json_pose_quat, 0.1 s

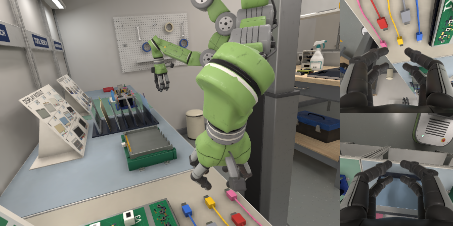R 299 -366 150, -4 -7 -100, -21 98 -6, 15, tips 18 -16 147, 18 16 147, -18 16 147, -18 -16 147. L 339 459 99, -9 -44 -90, 98 -21 0, 31, tips 18 23 146, 18 -23 146, -18 -23 146, -18 22 146. Base. Camera 494 805 371, -18 -94 -30, -97 22 -10
{"right": {"position": [0.299, -0.366, 0.150], "rotation": [0.026, 0.104, -0.994, 0.034], "gripper": 0.015, "thumb": [0.018, -0.016, 0.147], "index": [0.018, 0.016, 0.147], "middle": [-0.018, 0.016, 0.147], "ring": [-0.018, -0.016, 0.147]}, "left": {"position": [0.339, 0.459, 0.099], "rotation": [0.145, 0.757, 0.612, -0.177], "gripper": 0.031, "thumb": [0.018, 0.023, 0.146], "index": [0.018, -0.023, 0.146], "middle": [-0.018, -0.023, 0.146], "ring": [-0.018, 0.022, 0.146]}, "base": [0.000, 0.000, 0.000]}

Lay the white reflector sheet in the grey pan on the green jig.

{"right": {"position": [0.320, -0.363, 0.156], "rotation": [0.042, 0.173, -0.982, 0.055], "index": [0.018, 0.015, 0.146], "middle": [-0.018, 0.015, 0.146], "ring": [-0.018, -0.015, 0.146]}}
